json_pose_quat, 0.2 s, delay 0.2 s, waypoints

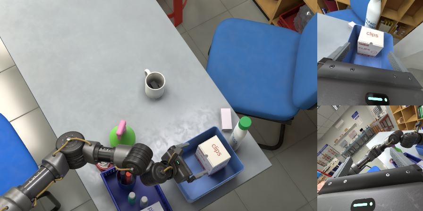R 374 30 451, 27 96 -7, 86 -28 -43, 110. L 778 175 169, 84 -1 -54, 1 -100 3, 110. Camera 315 -177 1963, 24 31 -92, 85 -52 5
{"right": {"position": [0.374, 0.030, 0.451], "rotation": [0.521, -0.666, -0.301, -0.440], "gripper": 0.110}, "left": {"position": [0.778, 0.175, 0.169], "rotation": [0.011, 0.879, 0.010, 0.477], "gripper": 0.110}}

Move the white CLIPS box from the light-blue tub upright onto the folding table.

{"left": {"position": [0.783, 0.170, 0.166], "rotation": [-0.001, 0.876, 0.003, 0.483]}}
